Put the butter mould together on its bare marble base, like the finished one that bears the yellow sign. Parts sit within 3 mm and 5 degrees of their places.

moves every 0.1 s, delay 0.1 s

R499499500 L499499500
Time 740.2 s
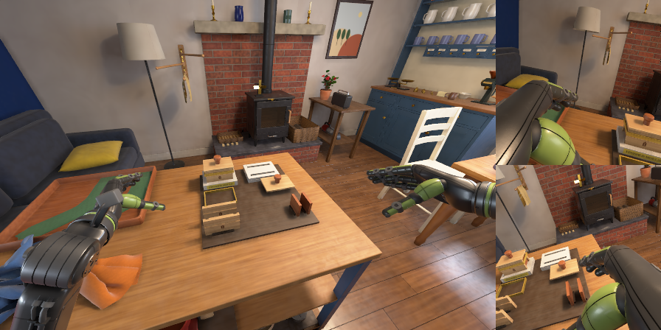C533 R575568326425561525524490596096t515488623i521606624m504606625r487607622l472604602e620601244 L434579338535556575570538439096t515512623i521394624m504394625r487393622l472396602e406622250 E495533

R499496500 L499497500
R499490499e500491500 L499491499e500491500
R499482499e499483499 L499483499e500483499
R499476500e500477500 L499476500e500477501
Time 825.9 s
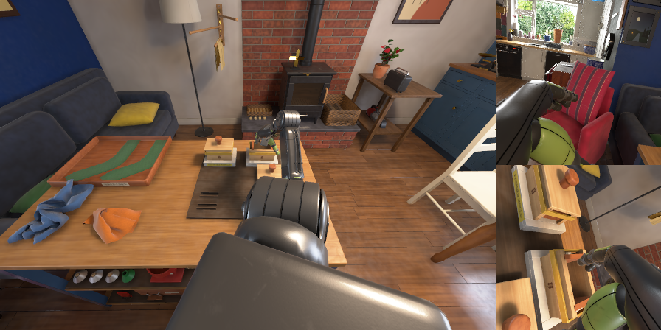C543 R522621408520596522428500569096t515488623i524606624m506607626r490540566l479539560e537617323 L372575214446556563584538539096t515512623i521394624m504394625r487393622l472396602e442619152 E429543

R504498483504482497500
R504499483504482497500
R505499483505482498500
R505499483505482498500
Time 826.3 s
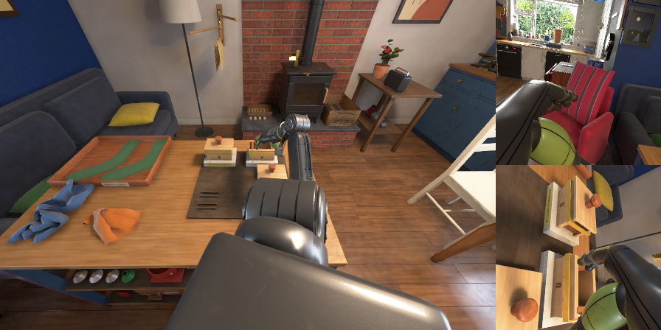C543 R524621401518593533412500547096t515488623i524606624m506607626r490540566l479539560e542618317 L372575214446556563584538539096t515512623i521394624m504394625r487393622l472396602e441619152 E429543

R504500484505482498500
R505502485505482499500
R505503486505483499500
R504504488505484499500
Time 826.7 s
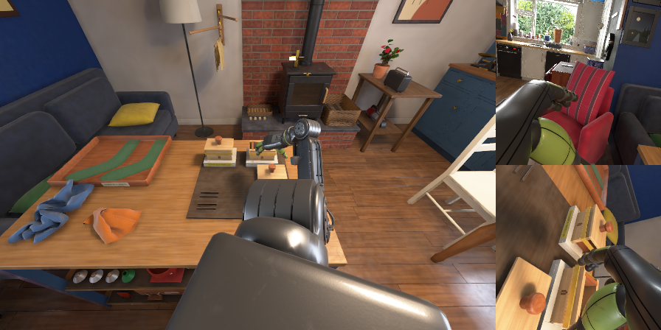C543 R526621395509589544402500521096t515488623i524606624m506607626r490540566l479539560e547619312 L372575214446556563584538539096t515512623i521394624m504394625r487393622l472396602e441619152 E429543

R503506492504487499500
R503506496502492500500
R501504498501496500500
hold
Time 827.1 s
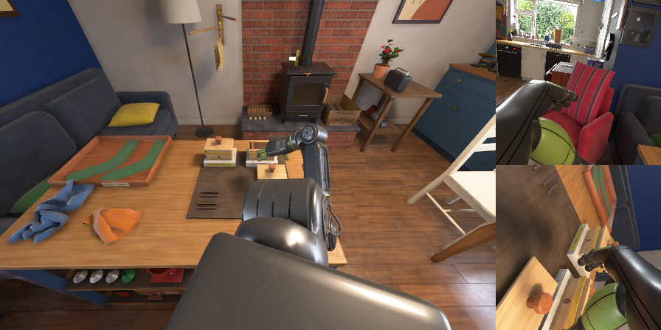C543 R527624392501587550400500502096t515488623i524606624m506607626r490540566l479539560e549619308 L372575214446556563584538539096t515512623i521394624m504394625r487393622l472396602e441619152 E429543

hold
hold
Rm500499500
Ri498500500m499483499
Ri495500500m499454486
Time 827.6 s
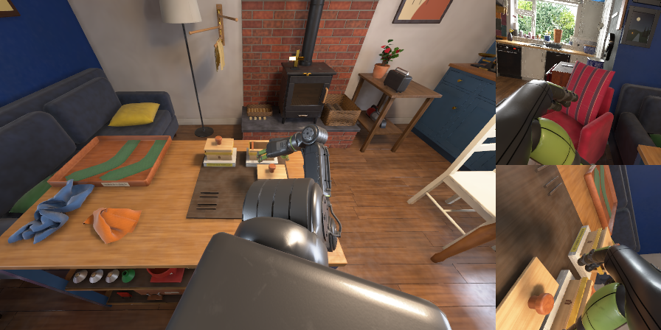C543 R527624391500586550400500501096t515488623i524606624m506606626r490540566l479539560e550619308 L372575214446556563584538539096t515512623i521394624m504394625r487393622l472396602e441619152 E429543

Ri493500500m500443462
Ri494500500m501459455
Rm501482467
hold
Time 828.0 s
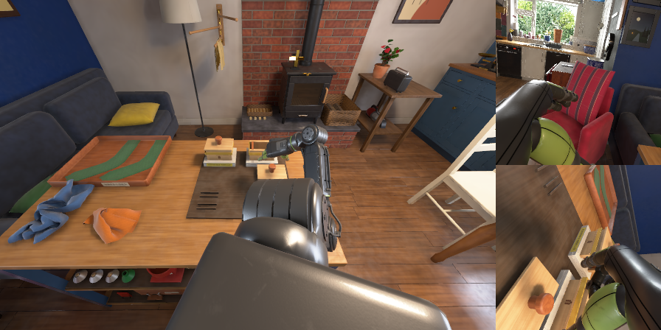C543 R527624391500587550400500501073t515488623i516606624m506546585r490540566l479539560e549619308 L372575214446556563584538539096t515512623i521394624m504394625r487393622l472396602e441619152 E429543

Rm500498493
hold
Rt500512502i499489502
Ri499489502
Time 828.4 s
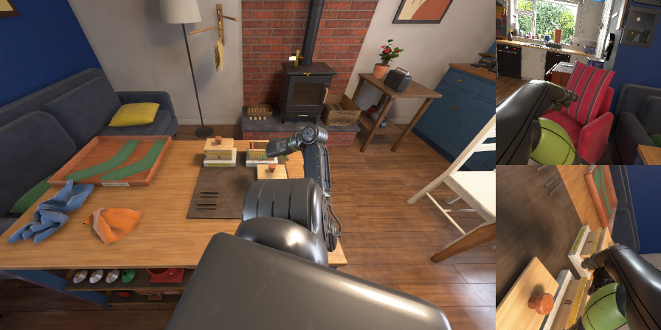C543 R527624391500587550400500501071t515488623i516605624m506543575r490540566l479539560e549619308 L372575214446556563584538539096t515512623i521394624m504394625r487393622l472396602e441619152 E429543

Rt500513501i499488501
Rt500510500i500496499
Rt500509499i500498498
Rt500504500i500495499
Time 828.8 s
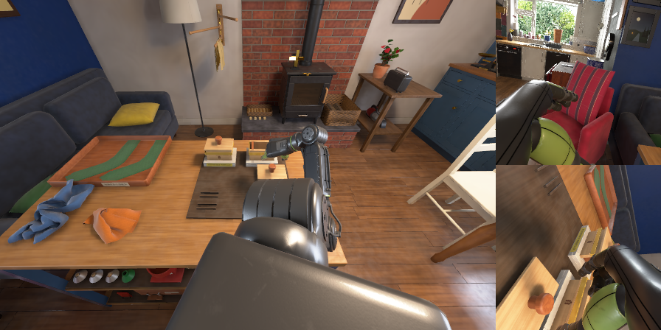C543 R527624391500587550400500501047t515504625i515590626m506543575r490540566l479539560e549619308 L372575214446556563584538539096t515512623i521394624m504394625r487393622l472396602e441619152 E429543

Rt500504500i500498500
Rt500503500i500496500
Ri500497500
hold
Ri501500500
Rt501507500i501494500m500500498r500500499l500501499
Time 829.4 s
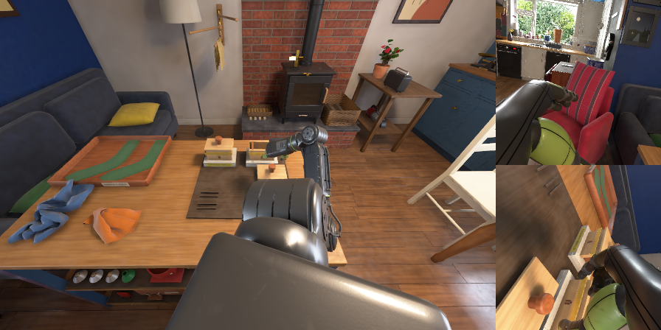C543 R527624391500587550400500501039t515510624i515584626m506543575r490540566l479539560e549619308 L372575214446556563584538539096t515512623i521394624m504394625r487393622l472396602e441619152 E429543

Rt500503500i500497500m500500499r499500500
Rt500509499i500491499m500500498r500500498l500501498
Rt500496500i500502500m500500501r500500501l500500501
Rr500500501
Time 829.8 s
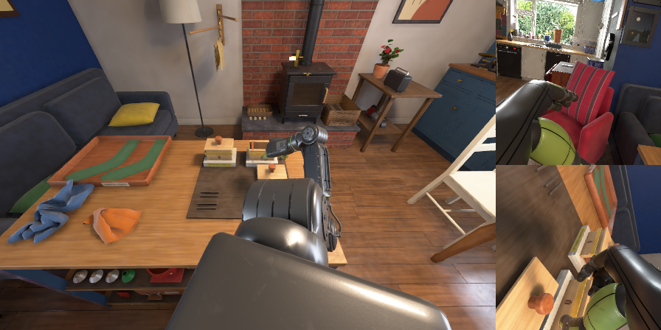C543 R527624391500587550400500501029t515517624i515578625m506543573r490540565l478540558e549619308 L372575214446556563584538539096t515512623i521394624m504394625r487393622l472396602e441619152 E429543

Ri500505500r500500501
hold
R501505499
R502512499
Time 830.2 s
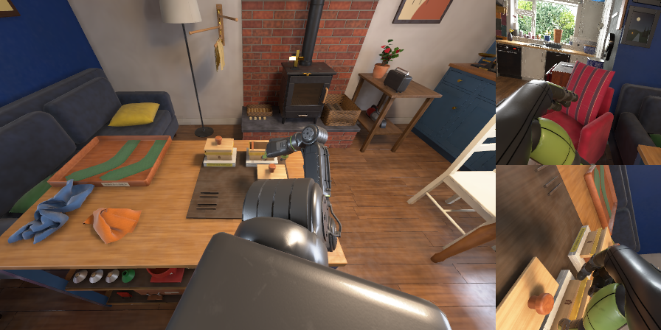C543 R527625391500586550400500501037t515510624i515583625m506543574r490540566l478539560e549619308 L372575214446556563584538539096t515512623i521394624m504394625r487393622l472396602e441619152 E429543

R503520501
R502524504500499500500
R501523507
R500519509t500506500i500495500
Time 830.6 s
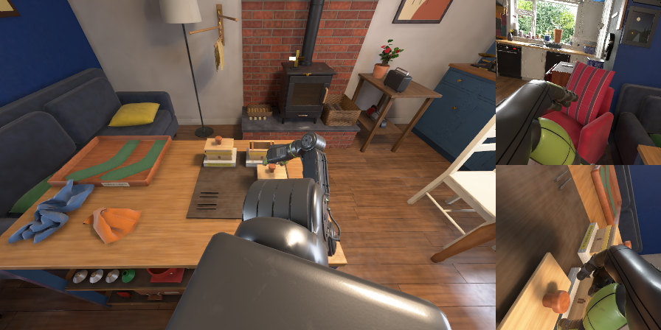C543 R528634393500587550400500500038t515510624i515583625m506543574r490540566l478539560e549620306 L372575214446556563584538539096t515512623i521394624m504394625r487393622l472396602e441619152 E429543

R500513508
R500509505i500495500
R500504502t500504500i500496500l501500499
Rt500501500i500499500l501500500
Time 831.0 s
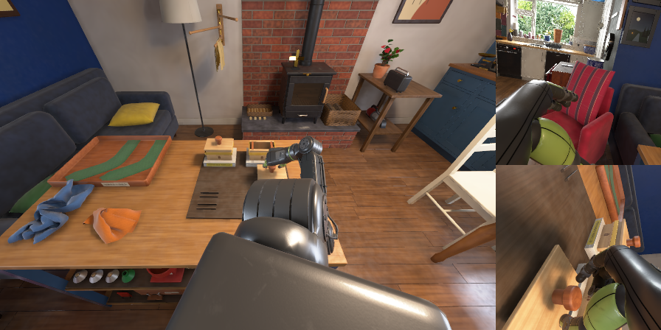C543 R528640396500587550400500500030t515516624i515578625m506543574r490540566l478539560e548620306 L372575214446556563584538539096t515512623i521394624m504394625r487393622l472396602e441619152 E429543

Rt500505499i500494499m500500499r500500499l500500499
Rt500502500i500497500m500501500r499500500l500499500
Rt500504500i500496500r500500501
Rt500503500i500497500m500500501r500500501
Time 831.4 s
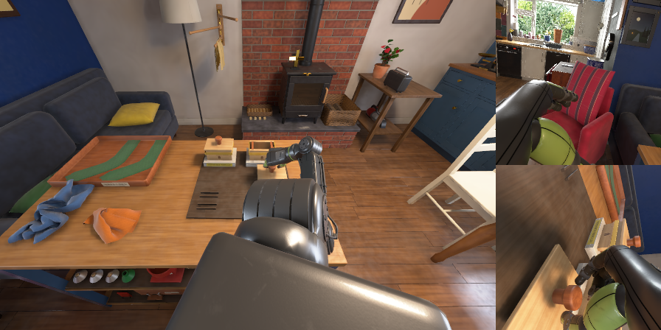C543 R529640396500587550400500500024t515519624i515573625m506544574r490540566l479539559e547620307 L372575214446556563584538539096t515512623i521394624m504394625r487393622l472396602e441619152 E429543

Rt500504500i500496500
Rt500504500i500496500
Rt499504500i499497500
Rt499504500i499496500
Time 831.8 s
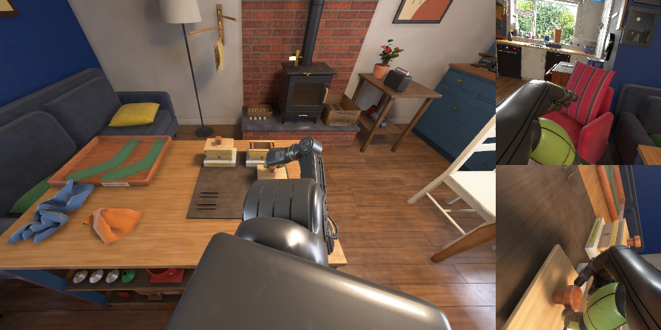C543 R529640396500587550400500500018t515524624i516570625m506543575r490540567l479539560e547620307 L372575214446556563584538539096t515512623i521394624m504394625r487393622l472396602e441619152 E429543

Rt500504500i500501500
Rt500499500i500499500
Rt501507498i501492498m500500499r500500499l500501499
Rt501515496i502484496m500500497r500500497l501501498
R499493499t502521494i503479494l501500497
R499487499m500500497r500500497l501500497
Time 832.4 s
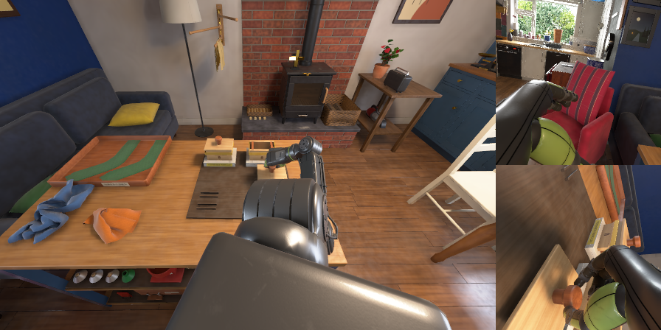C543 R529640396500587550400500500014t515527624i515568625m506543573r490540565l479539559e547620307 L372575214446556563584538539096t515512623i521394624m504394625r487393622l472396602e441619152 E429543

R500480499i503480494m500500497r500500497
R500476499i502480494m500500497r500500497l501500498
R500478499t502520494m500500497r500500497l500500498
R499483499m500500497r500500497l500500498e500497506
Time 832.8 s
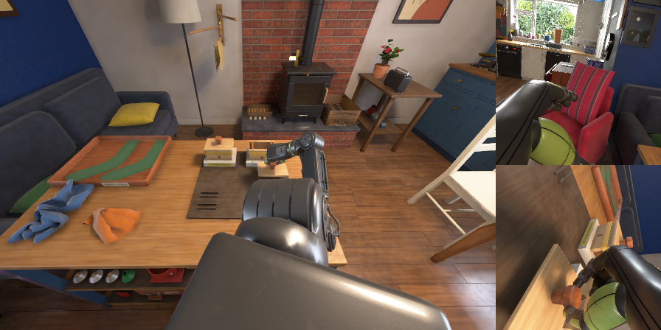C543 R528633396500587550400500500013t515527624i516567625m506543569r490540562l479539556e549619308 L372575214446556563584538539096t515512623i521394624m504394625r487393622l472396602e441619152 E429543

R499490499
R499495499m500500497r500501497l500501498
hold
R500498499m500500497l500501498
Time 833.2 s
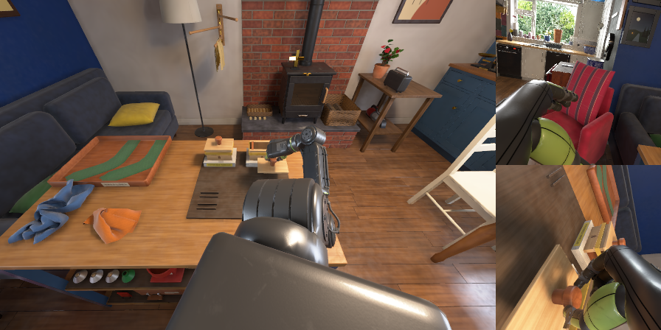C543 R528629396500587550400500500013t515527624i515567625m506543566r490540559l479540553e549618310 L372575214446556563584538539096t515512623i521394624m504394625r487393622l472396602e442619152 E429543

R500497499
R500491500m500501498r500501499l500501499
R499484501
R497475505
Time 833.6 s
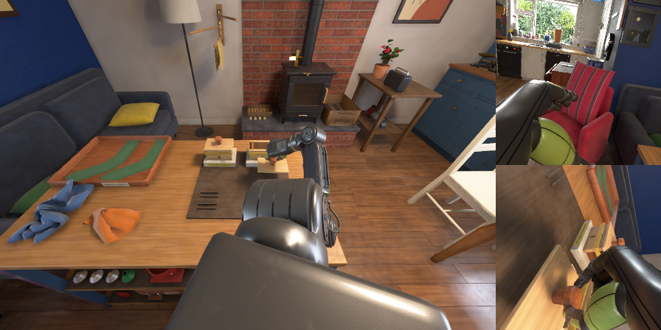C543 R528628396500587550400500500013t515527624i515567625m506544563r490541557l478541551e550618311 L372575214446556563584538539096t515512623i521394624m504394625r487393622l472396602e442619152 E429543

R495467511t501521494m500501500r499502499l500501500
R491466522501500500500
R487470531
R484479539502499501500
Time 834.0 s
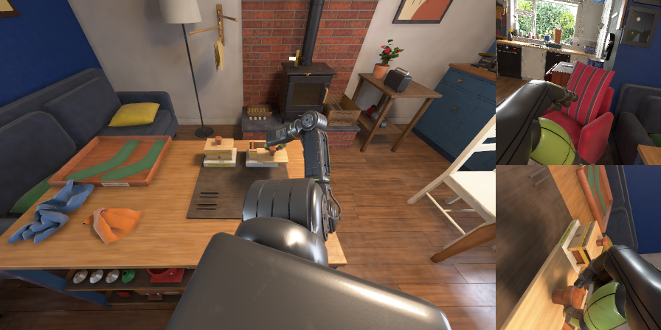C543 R526616402500586550400500500013t515527624i515567625m506545563r490543556l478542551e551612320 L372575214446556563584538539096t515512623i521394624m504394625r487393622l472396602e441619152 E429543

R483487542
R484496538502500501500
R487502533
R491507522502500500500
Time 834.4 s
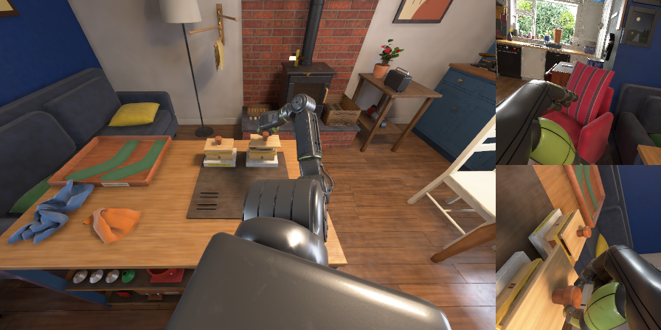C543 R520610419498586552400499499013t515528624i515567625m506545563r490543556l478542551e548603334 L372575213446556563584538539096t515512623i521394624m504394625r487393622l472396602e442619152 E429543

R495509512
R498506504
R499501500
hold
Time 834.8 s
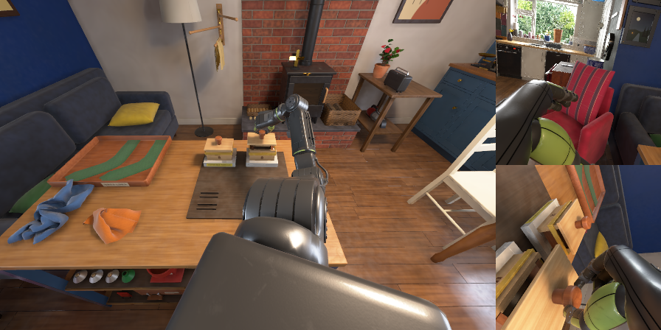C543 R517614427498585553400499499013t515528624i515567625m506545563r490543556l478542551e545600337 L372575213446556563584538539096t515512623i521394624m504394625r487393622l472396602e442619151 E429543

hold
R502501498
R503503498500500499500
R503504498499500498500
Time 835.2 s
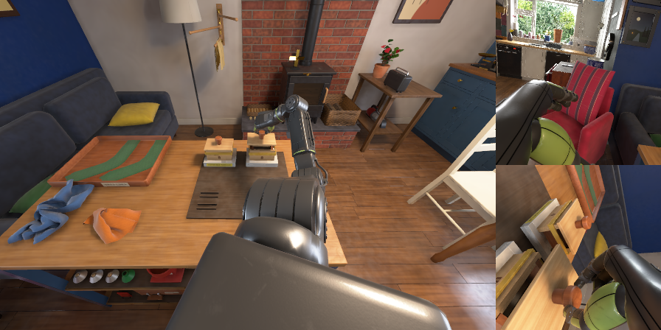C543 R517615427498585553400499499013t515528624i515567625m506545563r490543556l478542551e545601337 L372576213446556563584538539096t515512623i521394624m504394625r487393622l472396602e442619151 E429543

R502503498
R501501498
Rt500520493
R500500499
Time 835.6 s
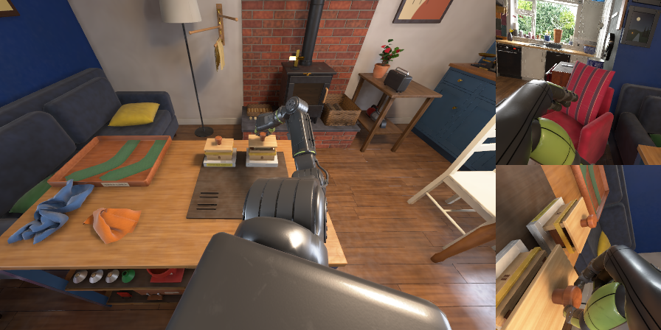C543 R518617426500585552400501499013t515528624i515567625m506545563r490543556l478542551e545601336 L372575213446556563584538539096t515512623i521394624m504394625r487393622l472396602e442619151 E429543

R500502499
R500504499
R500505499
R500507499500501500500
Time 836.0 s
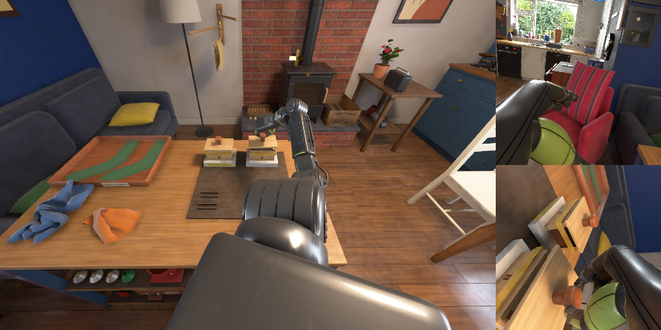C543 R518618426500585552400501499013t514528624i515567625m506545563r490543556l478542551e545601336 L372575213446556563584538539096t515512623i521394624m504394625r487393622l472396602e442619152 E429543

R500508499
R500507498
R500504498
R500501499
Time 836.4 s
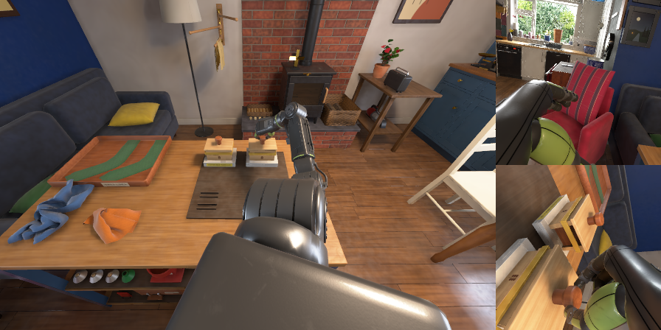C543 R518622426500585552400501500013t514528624i515567625m506545563r490543556l478542551e545603335 L372575213446556563584538539096t515512623i521394624m504394625r487393622l472396602e442619152 E429543

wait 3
Rt501510498i502490498
Rt500501500i500499500
Rt500498500i500502500
Rt500496500i500504500
Rt500489500i500510500m500499503r500499502l500499501
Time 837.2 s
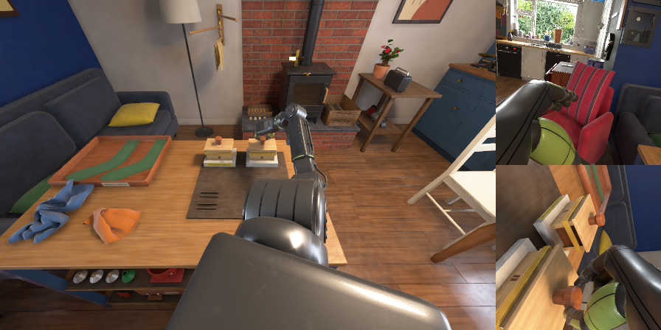C543 R518623426500585552400500500016t514526624i515569625m506545563r490543556l478542551e545603335 L372575214446556563584538539096t515512623i521394624m504394625r487393622l472396602e442619152 E429543

Rt501483500i501517500m500499506r501497503l501498505
Rt501487500i500511500r500499505l500499503
Rt501493500m500500506r500499503l501498505
Rt500499500m500500505r500500502l501499504
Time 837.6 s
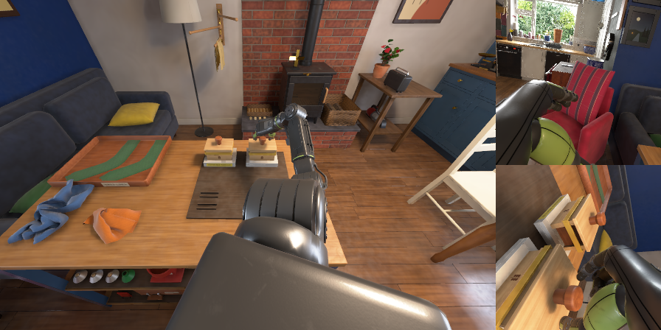C543 R518623426500585552400501500037t515511624i515584626m506544568r490541559l478540554e545603335 L372575213446556563584538539096t515512623i521394624m504394625r487393622l472396602e442619152 E429543

Rm500499505r500501504
R500495498r500501504
R500487496l500500502
R500478491r500500502
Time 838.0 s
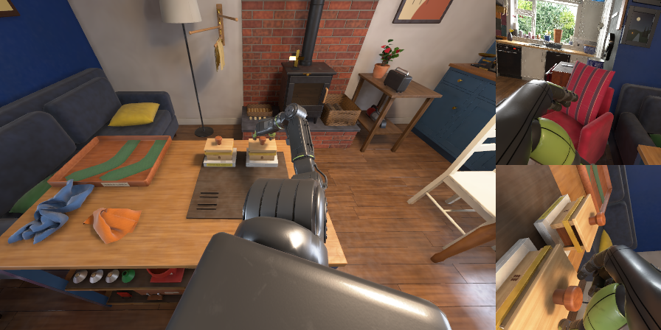C543 R518622426500585552400501500038t515510624i515584625m506543574r490542564l479539558e545603335 L372575213446556563584538539096t515512623i521394624m504394625r487393622l472396602e442619152 E429543

R500470486r500499501
R499467478
R499468471r500499501e504504494
R499471467e503506492
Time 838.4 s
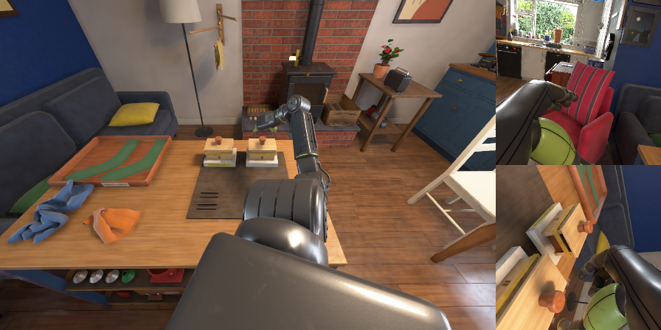C543 R518611420500585553400501500038t515510624i515584625m506543574r490541565l479539560e547603334 L372575213446556563584538539096t515512623i521394624m504394625r487393622l472396602e442619152 E429543

R499474466
R499479471
R499485479499499500500
R499491487
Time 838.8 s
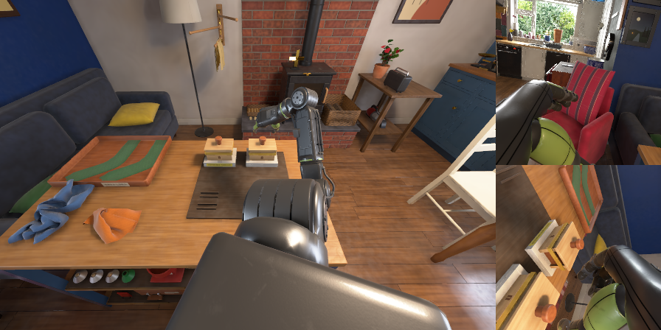C543 R518600407501585553400501500038t515510624i515584625m506543574r490540566l479539560e549605330 L372575213446556563584538539096t515512623i521394624m504394625r487393622l472396602e442619152 E429543

R499496494
R499498498500500500500
hold
hold
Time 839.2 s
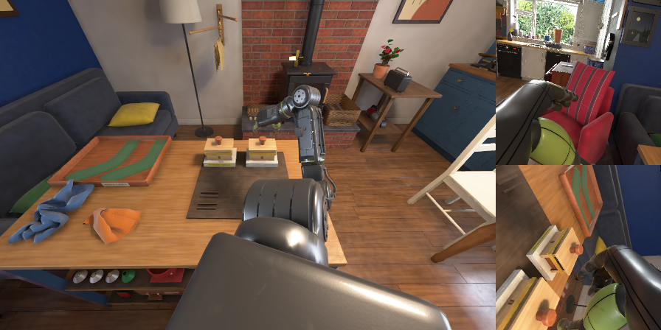C543 R518598404500585552400501499038t515510624i515584625m506543574r490540566l479539560e549605330 L372575214446556563584538539096t515512623i521394624m504394625r487393622l472396602e442619152 E429543

hold
hold
hold
hold
